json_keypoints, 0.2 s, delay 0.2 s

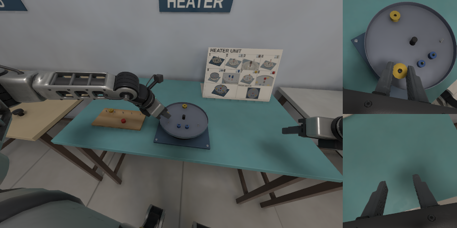R 450 -300 955, 57 4 -82, 6 -100 0, 45. L 446 147 920, 45 -35 -82, -62 -79 0, 23. Base. Head 17 44. Camera 119 23 1256, 69 21 -70, 29 -96 0
{"right": {"points": [381.7, -304.2, 1053.4, 448.1, -267.0, 955.0, 452.3, -332.3, 954.9]}, "left": {"points": [391.5, 189.3, 1018.5, 432.5, 129.8, 920.4, 459.2, 163.9, 920.4]}, "base": [0.0, 0.0, 0.000], "head": [0.293, 0.770]}

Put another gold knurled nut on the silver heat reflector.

{"right": {"points": [381.7, -304.1, 1053.5, 448.1, -266.6, 955.1, 452.3, -332.3, 955.0]}, "left": {"points": [389.8, 179.8, 1001.7, 438.1, 129.3, 903.5, 450.4, 145.2, 903.5]}, "base": [0.1, 0.0, 0.000]}
